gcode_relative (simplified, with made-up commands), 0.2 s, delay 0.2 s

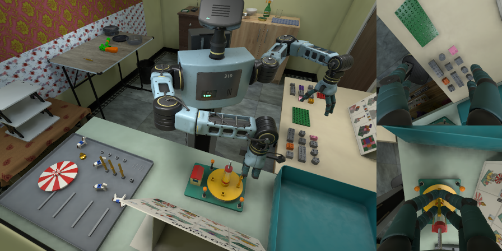R 463 43 939, 0 0 -100, 90 -44 0, 0, tips 19 -6 130, 19 6 130, -19 9 131, -19 -9 131. L 169 506 977, 0 -1 -100, 92 39 0, 112, tips 19 66 131, 19 -66 131, -19 -66 131, -19 66 131. Base. Camera 838 -254 1575, -72 12 -69, 16 99 1

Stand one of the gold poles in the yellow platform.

T1 G91 G1 X0.3 Y0.2 Z-3.2 A0.0 B0.0 C0.0 S0.5
